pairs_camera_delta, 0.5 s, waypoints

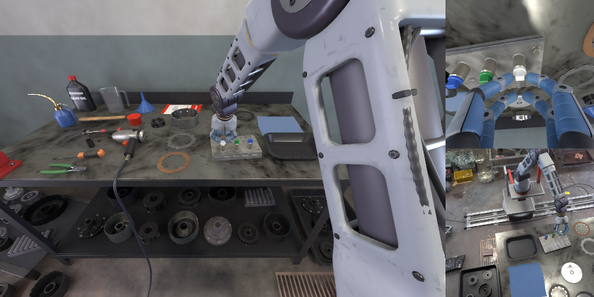R 2 -52 738, -3 44 90, -100 -3 -2, 20, tips 19 -17 146, 18 18 147, -18 12 146, -18 -12 146. Base. Camera 487, 0 -81 -59

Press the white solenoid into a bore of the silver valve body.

position x=+0 y=-28 z=-21 grip=+23 thumb thumb_x=+0 thumb_y=-14 thumb_z=+0 index index_x=+0 index_y=+12 index_z=+0 middle middle_x=+0 middle_y=+19 middle_z=+1 ring ring_x=+0 ring_y=-19 ring_z=+1 | base forward=+0 left=+0 turn_left=+0.0
